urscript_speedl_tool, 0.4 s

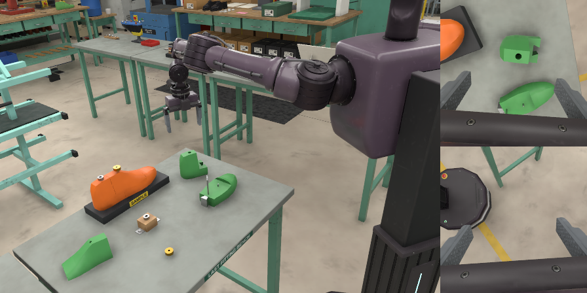R 573 566 1427, -47 87 -16, -33 0 94, 110. L -161 597 1257, 0 100 0, 90 0 44, 110. Base. Camera 820, -2 48 88, 100 5 0

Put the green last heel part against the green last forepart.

speedl(in_tool([-0.042, 0.000, 0.074, 0.00, 0.00, 0.00]), a=5) # right
rq_move(0) # right
speedl(in_tool([0.000, 0.001, 0.085, 0.00, 0.00, 0.00]), a=5) # left
rq_move(0) # left
set_base([0.000, 0.000, 0.000])
